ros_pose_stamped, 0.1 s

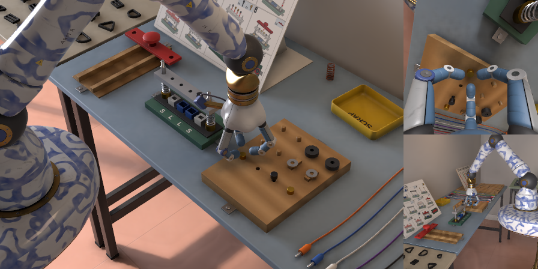R 484 -170 42, 0 0 -100, 100 -1 0, 25, tips 0 -21 132, 18 10 133, -18 10 132. Base. Camera -204 -871 988, 47 57 -67, 74 -67 -5
pose: {position: {x: 0.4836, y: -0.1702, z: 0.0425}, orientation: {x: 0.712, y: 0.702, z: 0.001, w: 0.001}}
gripper: {position: 0.0253}
thumb: {thumb_x: 0.0000, thumb_y: -0.0208, thumb_z: 0.1323}
index: {index_x: 0.0179, index_y: 0.0102, index_z: 0.1326}
middle: {middle_x: -0.0177, middle_y: 0.0103, middle_z: 0.1323}
base: {forward: 0.0000, left: 0.0000, turn_left: 0.000}

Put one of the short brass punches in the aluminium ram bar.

pose: {position: {x: 0.4832, y: -0.1706, z: 0.0297}, orientation: {x: 0.712, y: 0.702, z: 0.002, w: 0.002}}
gripper: {position: 0.0254}
thumb: {thumb_x: 0.0000, thumb_y: -0.0209, thumb_z: 0.1323}
index: {index_x: 0.0180, index_y: 0.0103, index_z: 0.1325}
middle: {middle_x: -0.0178, middle_y: 0.0104, middle_z: 0.1323}
base: {forward: 0.0001, left: 0.0001, turn_left: 0.000}
